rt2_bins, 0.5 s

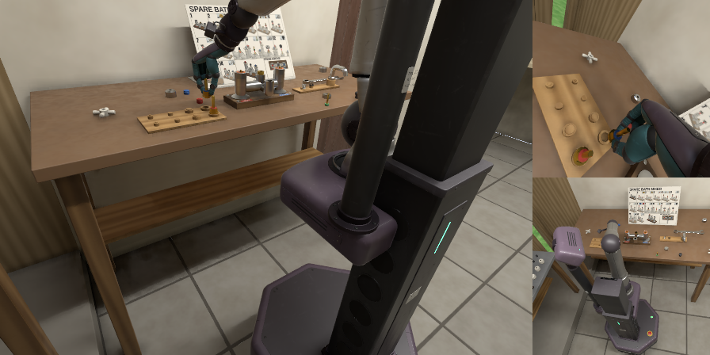R 501 177 906, 0 0 -100, 88 48 0, 5, tips 15 31 124, 16 60 125, 7 44 64, -10 41 57, -22 41 52. Base. Camera -298 524 1151, 69 -50 -53, -56 -83 5

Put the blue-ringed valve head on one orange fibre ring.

0 133 58 175 128 128 89 255 128 128 128 128 128 128 128 128 127 127 129 127 128 129 127 128 128 128
